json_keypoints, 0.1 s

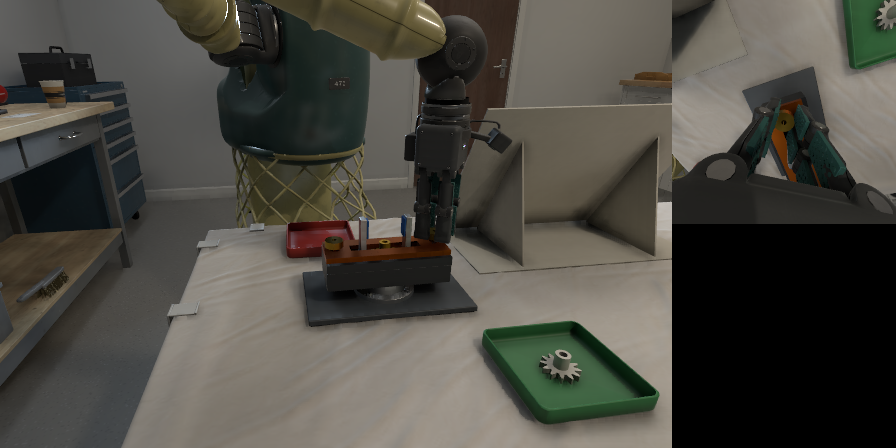R 725 -151 111, 0 0 -100, 54 -84 0, 21. Base. Camera 1127 -552 334, -80 47 -37, 51 86 -1
{"arm": {"points": [725.4, -150.7, 230.7, 714.5, -134.0, 110.7, 736.3, -168.1, 110.8]}, "base": [0.0, 0.0, 0.000]}

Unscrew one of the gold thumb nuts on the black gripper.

{"arm": {"points": [725.2, -150.2, 233.4, 710.1, -127.0, 113.4, 740.2, -174.1, 113.4]}, "base": [0.2, 0.0, 0.000]}
